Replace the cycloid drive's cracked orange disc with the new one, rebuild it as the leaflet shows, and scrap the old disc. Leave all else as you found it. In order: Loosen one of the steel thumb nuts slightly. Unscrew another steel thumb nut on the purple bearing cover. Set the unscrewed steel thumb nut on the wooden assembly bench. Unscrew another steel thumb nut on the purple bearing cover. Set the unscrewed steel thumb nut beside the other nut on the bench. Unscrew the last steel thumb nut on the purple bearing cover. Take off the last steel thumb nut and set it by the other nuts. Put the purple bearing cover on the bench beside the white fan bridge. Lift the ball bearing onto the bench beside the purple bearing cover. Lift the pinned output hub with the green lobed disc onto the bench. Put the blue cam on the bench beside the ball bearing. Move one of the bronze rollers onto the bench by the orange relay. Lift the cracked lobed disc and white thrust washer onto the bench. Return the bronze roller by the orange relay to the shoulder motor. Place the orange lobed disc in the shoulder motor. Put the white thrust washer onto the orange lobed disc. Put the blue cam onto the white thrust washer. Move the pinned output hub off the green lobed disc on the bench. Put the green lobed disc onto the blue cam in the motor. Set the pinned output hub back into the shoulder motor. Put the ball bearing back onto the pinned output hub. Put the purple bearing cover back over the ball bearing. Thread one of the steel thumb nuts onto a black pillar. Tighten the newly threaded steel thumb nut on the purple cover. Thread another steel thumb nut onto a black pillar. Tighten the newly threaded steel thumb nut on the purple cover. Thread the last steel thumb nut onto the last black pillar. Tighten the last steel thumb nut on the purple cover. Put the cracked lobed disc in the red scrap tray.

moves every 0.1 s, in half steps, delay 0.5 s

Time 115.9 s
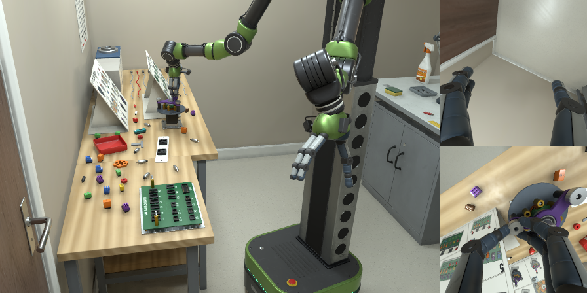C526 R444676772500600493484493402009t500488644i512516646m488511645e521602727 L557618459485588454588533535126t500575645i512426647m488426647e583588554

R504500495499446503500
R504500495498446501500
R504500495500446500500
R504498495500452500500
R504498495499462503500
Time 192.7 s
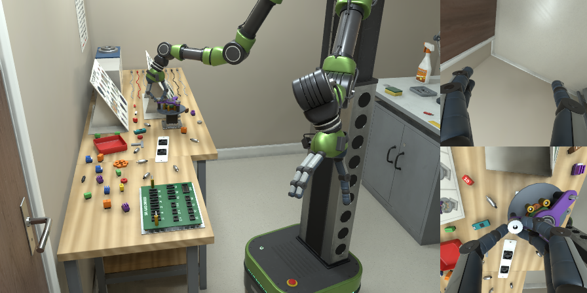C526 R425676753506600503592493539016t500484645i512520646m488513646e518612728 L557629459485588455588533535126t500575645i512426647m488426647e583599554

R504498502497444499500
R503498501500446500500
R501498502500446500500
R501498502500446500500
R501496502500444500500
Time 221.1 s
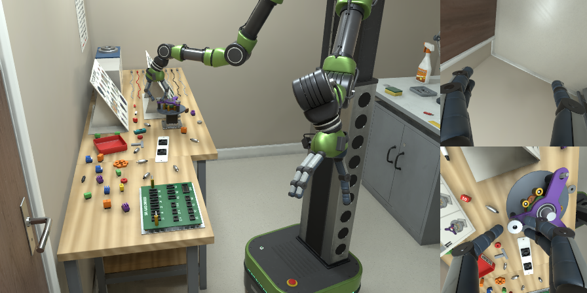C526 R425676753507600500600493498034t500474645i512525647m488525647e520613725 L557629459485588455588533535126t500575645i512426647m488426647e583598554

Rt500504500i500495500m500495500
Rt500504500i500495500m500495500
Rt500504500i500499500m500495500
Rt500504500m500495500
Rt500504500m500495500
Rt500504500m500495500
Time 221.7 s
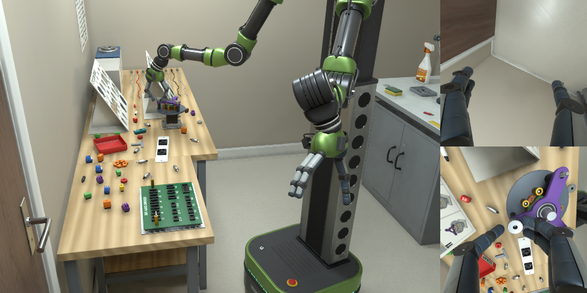C526 R425676753507600500600493498028t500477645i512522647m488522647e520613725 L557629459485588455588533535126t500575645i512426647m488426647e583598554

Rt500501499i500497499m500499499
Rt500504498i500493498m500496498
Rt500508496i500490497m500494497
Rt500510496m500492497
Rt500508497i500492497m500494498
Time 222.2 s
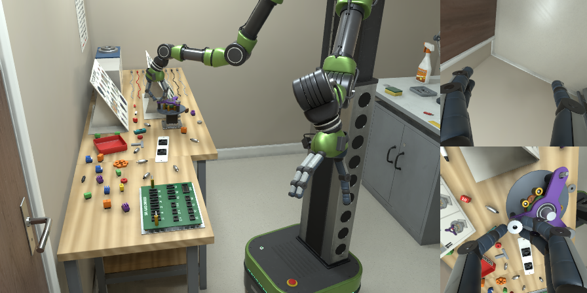C526 R425676753507600500600493498019t500482645i512521647m488515647e520613725 L557629459485588455588533535126t500575645i512426647m488426647e583598554

Rt500505499i500493498m500497499
R503498501500496500500
R503498501500490500500
R503498501500480500500t500506498
R503498501500468500500
R503498501500458500500
R503498501500450500500
R503498501500446500500t500507498i500492498m500496499
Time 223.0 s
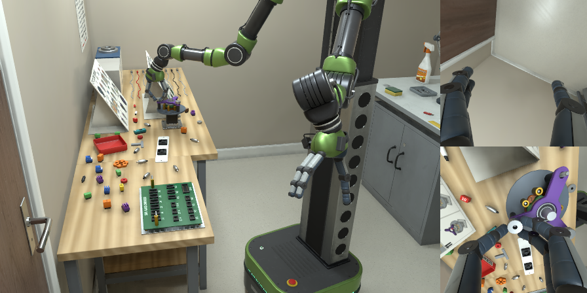C526 R425676753507600500600493498016t500483645i512519647m488513646e520613725 L557629459485588455588533535126t500575645i512426647m488426647e583598554

R503498501500446500500
R502498499498446501500t500508497i500491497m500495498
R502498499498446501500t500509497i500490497
R502498499500444500500m500494498
R502498499500444500500i500489496
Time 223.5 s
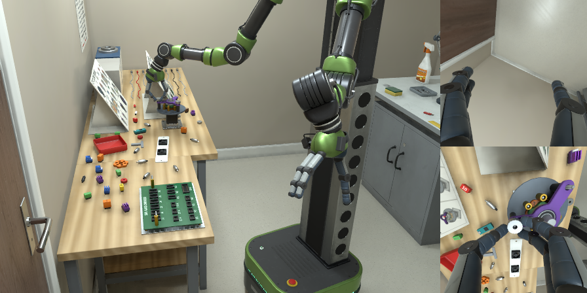C526 R425676753507600502597493523016t500483645i512520647m488513646e520612727 L557629459485588455588533535126t500575645i512426647m488426647e583598554

R500498500499446498500
R500498500499446498500i500488496
R500498500500446500500
R500498500498444501500
R500498500498444501500
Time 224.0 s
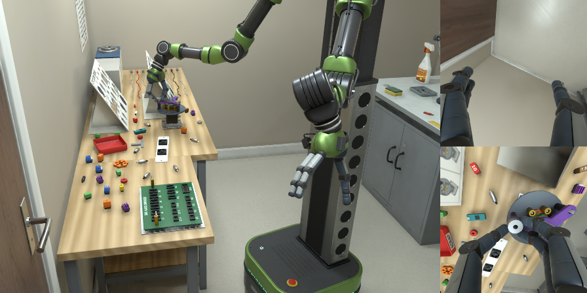C526 R425676753505600505579493561015t500484645i512520647m488513646e516610729 L557629459485588455588533535126t500575645i512426647m488426647e583598554

R500498500500446500500
R500498500500446500500
R500498500500446500500
R499498498499444498500
R499498498500444500500
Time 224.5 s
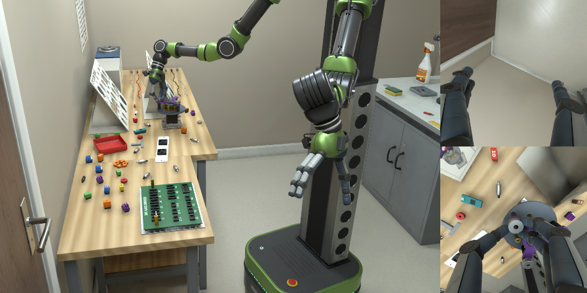C526 R426676753503600507546493588015t500485644i512520647m488513646e511607732 L557629459485588455588533535126t500575645i512426647m488426647e583598554

R499498498500444500500
R499498498500444500500
R499498498500444500500
R498498497500444500500
R498498497500446500500
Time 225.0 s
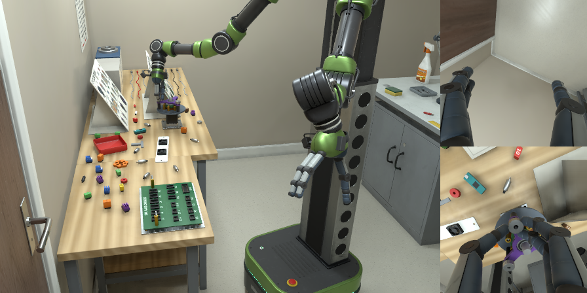C526 R426676753500600507506493600015t500485644i512520647m488513646e506602735 L557629459485588455588533535126t500575645i512426647m488426647e583598554

R499498496500446500500
R499500496500444500500
R498500494500444500500
R498498494500444500500
R498498494500444500500
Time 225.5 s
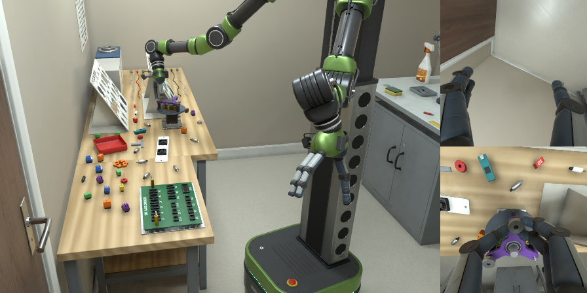C526 R427676754497600506464493593015t500485644i512520647m488513646e500596736 L557629459485588454588533535126t500575645i512426647m488426647e583598554

R498498494500444500500
R500498493502444499500
R500498493500444500500
R500498493500444500500
R500498493500442500500
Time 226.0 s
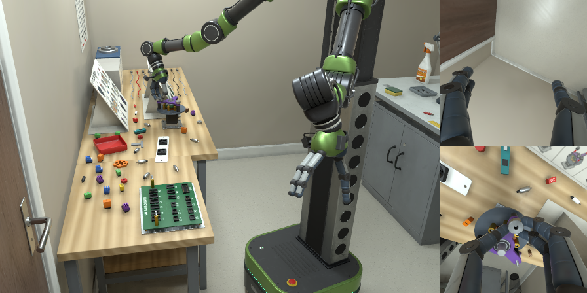C526 R427676754495600505429493570015t500485644i512520647m488513646e494591736 L557629459485588454588533535126t500575645i512426647m488426647e583598554

R500498493500442500500
R502498492500444500500
R502498492500444500500
R502498492503444501500
R503498491503444501500
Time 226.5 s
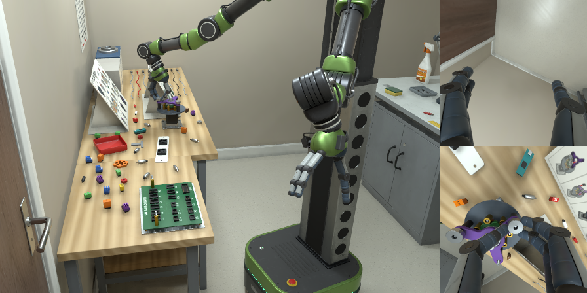C526 R427676755493600502406493535015t500484645i512520647m488513646e491588735 L556629459485588454588533535126t500575645i512426647m488426647e583598554

R503498491500444500500
R503500491500444500500
R504500492500444500500
R504500492500444500500
R506498491500444500500
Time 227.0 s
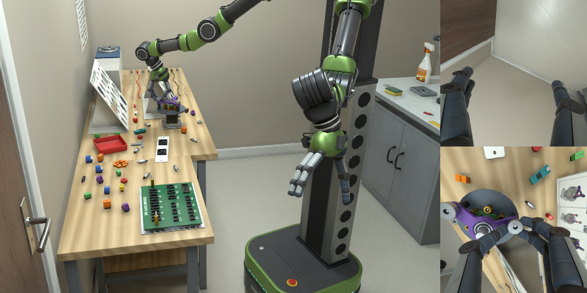C526 R426676755493600499401493492015t500484645i512519647m488513646e491589732 L556629459485588454588533535126t500575645i512426647m488426647e583598554

R506498491500444500500
R506500491501444502500
R504500492501444502500i500491497
R507500493502444499500
R507500493502444499500
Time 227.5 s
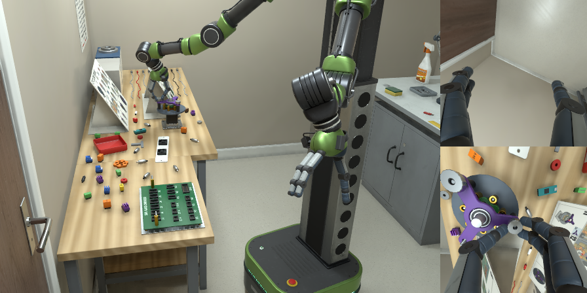C526 R426676755494600496413493452015t500483645i512519646m488513646e495594728 L556629459485588454588533535126t500575645i512426647m488426647e583598554

R507500493500444500500
R507500493500444500500
R508500494500444500500
R507500495500444500500
R507500495500444500500
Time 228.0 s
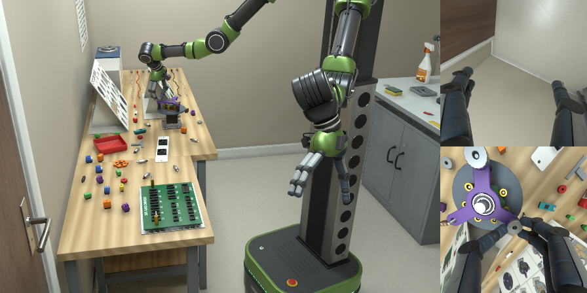C526 R425676755496600494440493420016t500483645i512518646m488513646e500600726 L556629459485588454588533535126t500575645i512426647m488426647e583599554

R507500495501444502500
R507500495501446502500
R507500495500446500500
R508500497500446500500
R508500497500444500500
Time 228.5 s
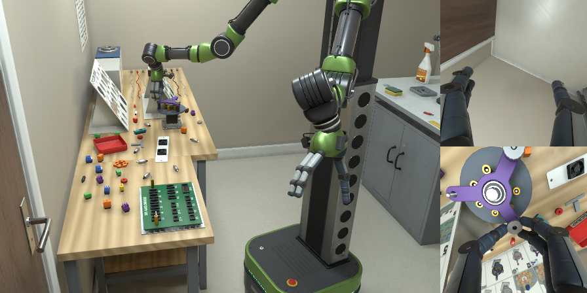C526 R425676755499600493479493402016t500483645i512518646m488513646e506605724 L556629459485588454588533535126t500575645i512426647m488426647e583599554

R508500497500444500500
R508500497500444500500
R506500498500446500500
R506500498498446501500
R506500498498446501500
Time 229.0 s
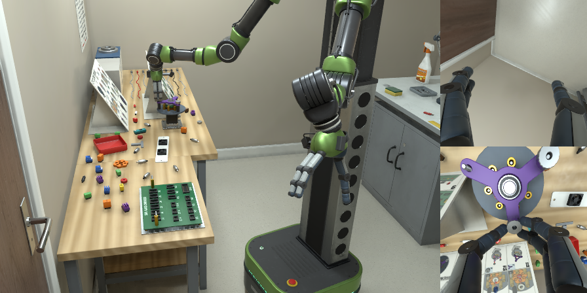C526 R424676755502600493521493403016t500482645i512518646m488512646e512609723 L556629459485588454588533535126t500575645i512426647m488426647e583599554

R506500498498448501500
R506500498500456500500
R504500499501468502500
R506500501501480502500t500511496i500492498m500497499
hold
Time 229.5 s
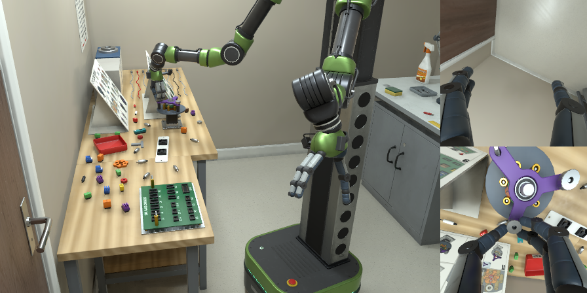C526 R424676754505600495560493420015t500482645i512518646m488512646e517611723 L557629459485588455588533535126t500575645i512426647m488426647e583599554

hold
R506500501
hold
hold
Rt500506498i500496498m500498499
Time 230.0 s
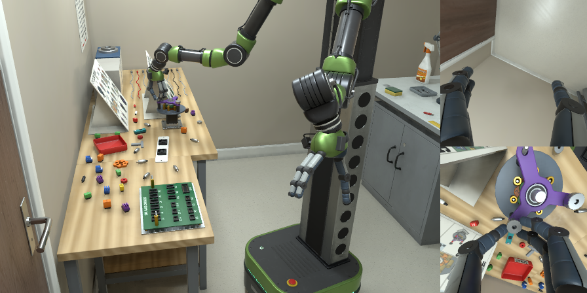C526 R424676754505600497581494442015t500482645i512518646m488511646e519613723 L557629459485588455588533535126t500575645i512426647m488426647e583599554

Rt500501500i500500501m500499500
Rt500498500i500502500m500502500
Rt500497500i500503500m500503500
Rt500497500i500504500m500505500
Rt500493500i500507500m500512500
Rt500493500i500504500
Rt500496500
hold
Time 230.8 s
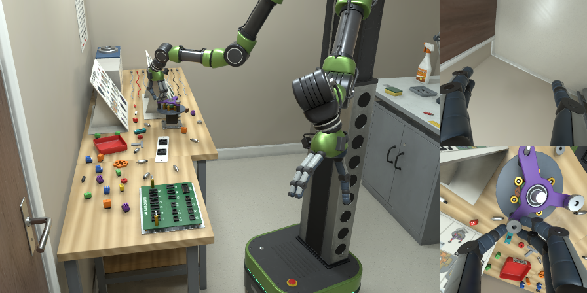C526 R425675754505600497582494444018t500481646i512519647m488512646e520613723 L557629459485588455588533535126t500575645i512426647m488426647e583599554

Rt500501500
hold
hold
R501498502500508500500
R501498502500516500500
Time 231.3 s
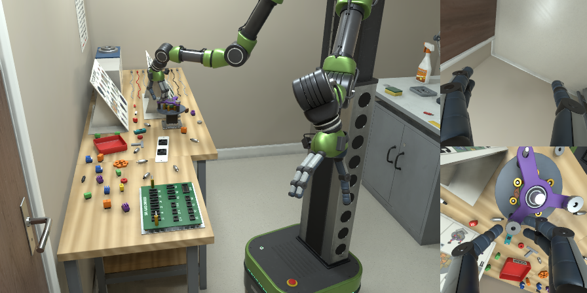C526 R425676754505600497582494443035t500473646i512525647m488524646e520613723 L557629459485588455588533535126t500575645i512426647m488426647e583598554

R501498502500532500500
R504498502499544498500
R504498502500562500500
R504498502500574500500
R502498503500584500500
R502498503500590500500
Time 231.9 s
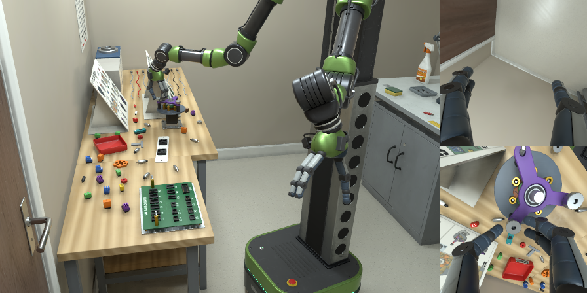C526 R425675754505600496580494440034t500474646i512525647m488525646e519613723 L557629459485588455588533535126t500575645i512426647m488426647e583598554

R504500502500594500500
R504498502500594500500
R504498502500594500500
R504498502502594499500
R506498501502594499500
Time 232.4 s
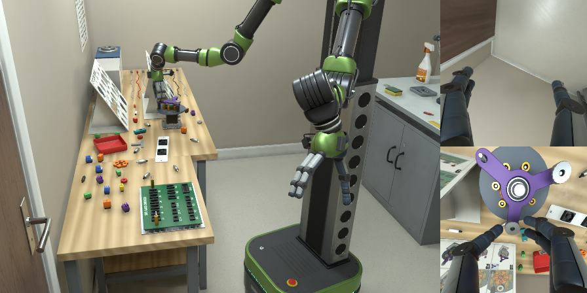C526 R425675754503600493537493407034t500474646i512525647m488525646e515611722 L557629459485588455588533535126t500575645i512426647m488426647e583598554

R506498501499594498500
R506498501499594498500
R503498501500594500500
R503498501500594500500
R503496501500594500500
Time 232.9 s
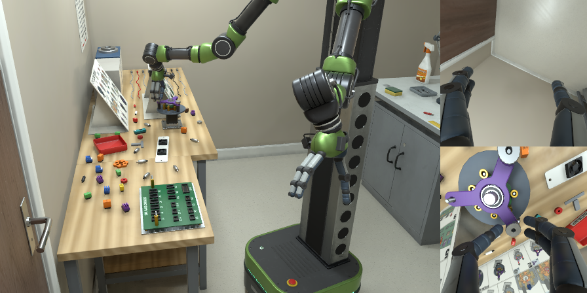C526 R426676754497600494465493407034t500474646i512525647m488525646e506605723 L557629459485588455588533535126t500575645i512426647m488426647e583598554

R504496499499594498500
R504498499499594498500
R506498498500594500500
R506498498498594501500
R503498498498594501500
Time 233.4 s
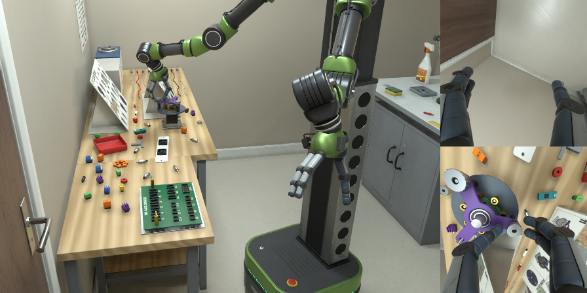C526 R426676754493600497411493454034t500474646i512525647m488525646e496596727 L557629459485588455588533535126t500575645i512426647m488426647e583599554

R502498499498596501500
R502496499500596500500
R503498498500594500500
R502498499498594501500
R502500499498594501500
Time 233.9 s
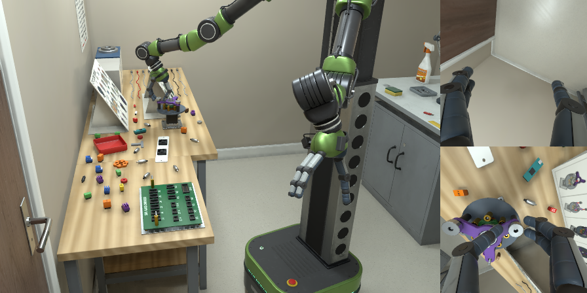C526 R426676753493600502404493525034t500474646i512525647m488525646e491589733 L557629459485588455588533535126t500575645i512426647m488426647e583599554

R502498499498594501500
R502498499500594500500
R502500499500594500500
R500500500498594501500
R500500500498594501500
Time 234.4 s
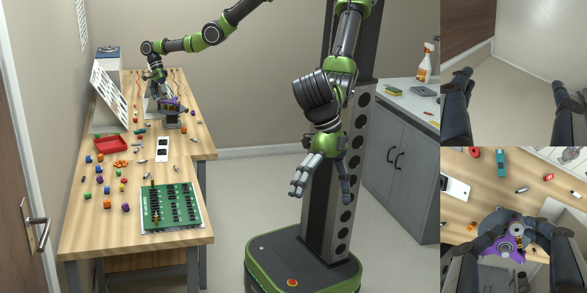C526 R426676753496600506446493584034t500474646i512525647m488525646e496593736 L557629459485588455588533535126t500575645i512426647m488426647e583599554

R500498500498594501500
R500498500501594502500
R498498501501594502500
R498498501501594502500
R499498503500594500500
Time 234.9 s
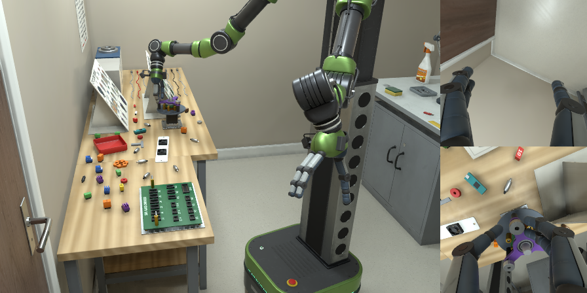C526 R426676753502600507516493598034t500474646i512525647m488525646e505602734 L557629459485588455588533535126t500575645i512426647m488426647e583598554

R501498502500590500500
R501500502501586502500
R501498502501574502500
R501500502501562502500
R501498502501544502500
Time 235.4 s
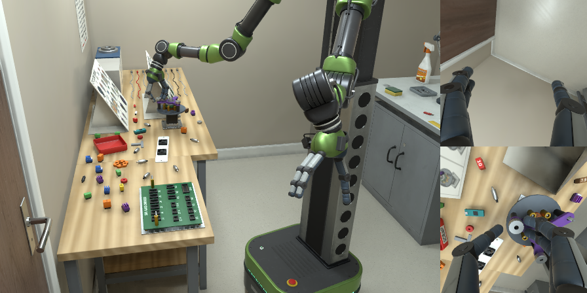C526 R425675753506600504578493562034t500474646i512525647m488525646e515609730 L557629459485588455588533535126t500575645i512426647m488426647e583598554

R503500501501530502500
R503498501500516500500
R503498501500508500500
hold
hold
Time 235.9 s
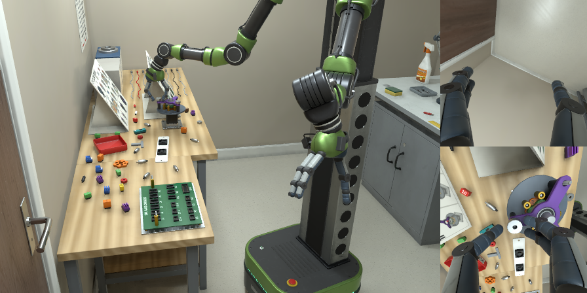C526 R425675753507600501599493508034t500474646i512525647m488525646e520612726 L557629459485588455588533535126t500575645i512426647m488426647e583598554

hold
Rt500505500i500494500m500496501
hold
Rt500505500i500494500m500496500
Rt500505500i500494500m500494500
Rt500505500i500498500m500494500
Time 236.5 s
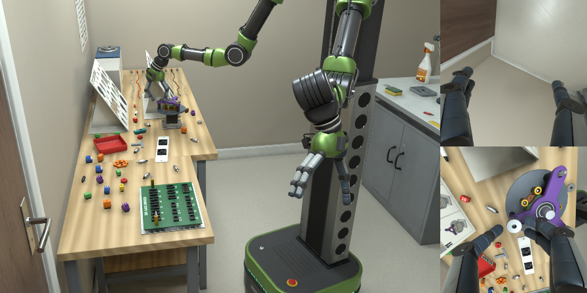C526 R425675753507600500600493497034t500474646i512525647m488525646e521613725 L557629459485588455588533535126t500575645i512426647m488426647e583598554

Rt500505500i500499499m500495500
Rt500500499m500494500
R501500502t500499500m500494500
Rm500494500
Rm500494500
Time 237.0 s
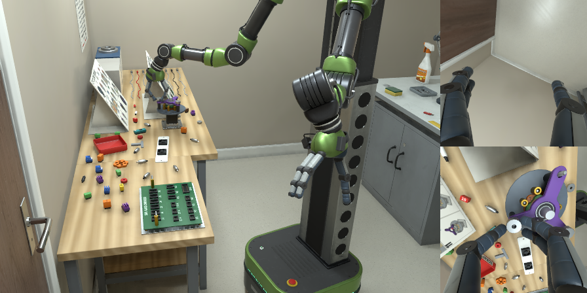C526 R425675753507600500600493497022t500480646i512519648m488519647e521613725 L557629459485588455588533535126t500575645i512426647m488426647e583598554

Rt500503499i500497499m500498499
Rt500506498i500495499m500496498
hold
Rt500506498m500496498
R501498502500496500500t500506498i500493498m500495498
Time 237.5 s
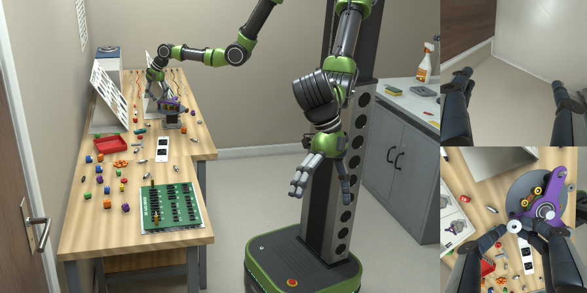C526 R425675753507600500600493497019t500480646i512520647m488511647e521613725 L557629459485588455588533535126t500575645i512426647m488426647e583598554

R501498502500490500500
R501498502500480500500t500507498i500492498m500495498
R503498501500468500500
R503498501500456500500t500507498i500491497m500495498
R501498502498450501500t500508497i500490497m500494498
R500498500498446501500t500509496i500489496m500493497
R500498500498446501500
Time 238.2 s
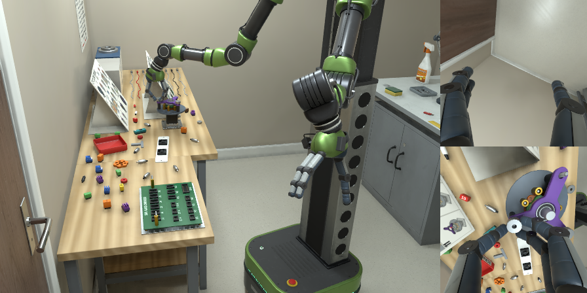C526 R425676753507600500600493501015t500482645i512519647m488510646e521613725 L557629459485588455588533535126t500575645i512426647m488426647e583598554

R500498500500444500500t500509497i500488496
R500498500500444500500
R500498500500444500500
R500498500498444501500
R498498501498444501500
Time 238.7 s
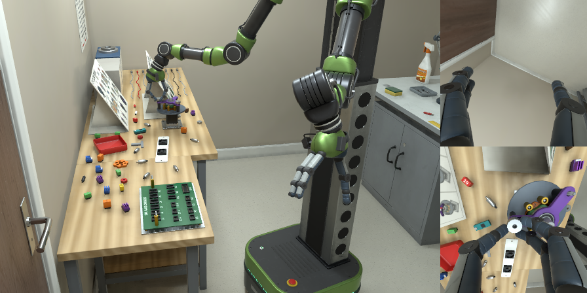C526 R425676753507600503593493535013t500484644i512519647m488509646e519612727 L557629459485588455588533535126t500575645i512426647m488426647e583598554

R498498501498444501500
R497498499500444500500
R499498498500444500500
R499498498500444500500
R499498498498444501500t500507498i500486495m500494498
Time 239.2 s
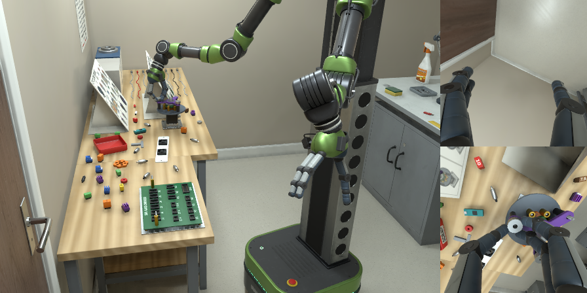C526 R426676753505600505571493570013t500484644i512520647m488509646e516610730 L557629459485588455588533535126t500575645i512426647m488426647e583598554

R499498498498444501500
R497498499498444501500
R497498499500444500500
R496498498499444498500
R498498497499444498500
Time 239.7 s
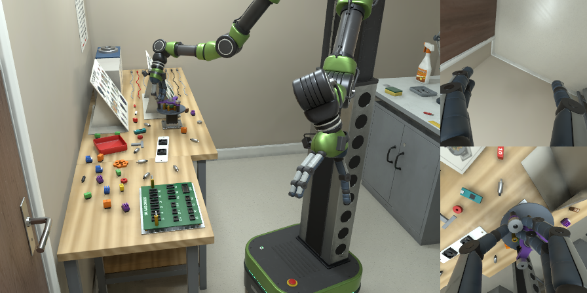C526 R426676753503600507535492593013t500485644i512520647m488509646e510606733 L557629459485588455588533535126t500575645i512426647m488426647e583598554

R498498497498444501500
R498498497498444501500
R497498495500444500500
R497498495500444500500
R498498494500442500500
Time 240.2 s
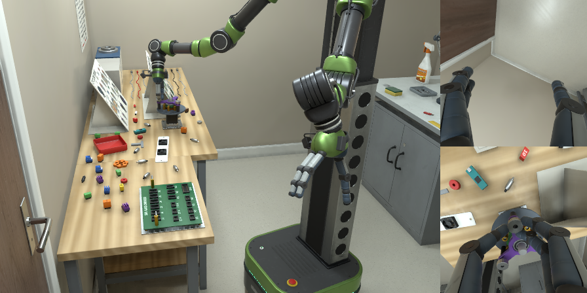C526 R427676753500600507494493600013t500485645i512520647m488510646e504601735 L557629459485588455588533535126t500575645i512426647m488426647e583598554

R498500494498442501500
R497500492500444500500
R499500491500444500500
R499498491500444500500
R500500493497442499500
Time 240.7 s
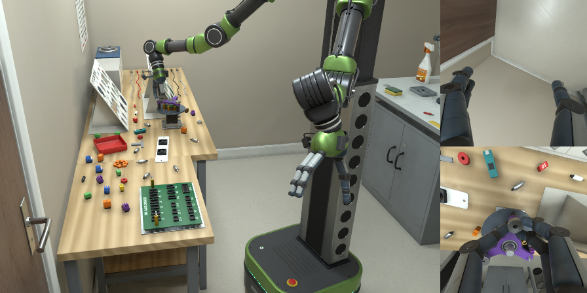C526 R427676754497600507453493588013t500484645i512520647m488509646e498595736 L557629459485588454588533535126t500575645i512426647m488426647e583598554

R499500491499442498500
R500498490500444500500
R500498490500444500500
R502500489498444501500t500508497m500495498
R500500490500442500500
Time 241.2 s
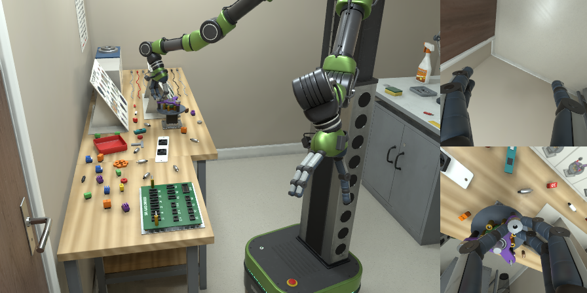C526 R427676755494600505421493561013t500484645i512519647m488509646e493590736 L557629459485588454588533535126t500575645i512426647m488426647e583598554

R502500489500442500500
R502500489499444498500
R505500489499444498500
R505500489499444498500
R505500489500444500500
